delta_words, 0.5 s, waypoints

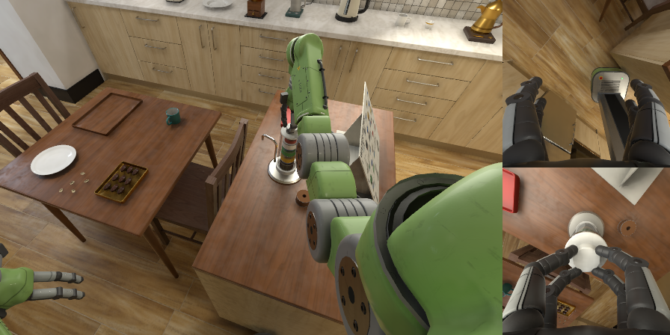R 139 556 648, 0 100 0, 27 0 -96, 24, tips 20 -19 145, 18 21 145, -18 16 145, -18 -15 145. L -451 595 115, 0 100 0, 88 0 47, 126, tips 18 74 147, 18 -74 147, -18 -74 147, -18 74 147. Base. Head -28 50. Camera 796, 0 77 64, 100 0 0

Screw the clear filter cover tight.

R right 2 down 1 away 1 cw 63 close 15t499525488i500464481m500466481r500535479 L right 0 B500500500 E501500
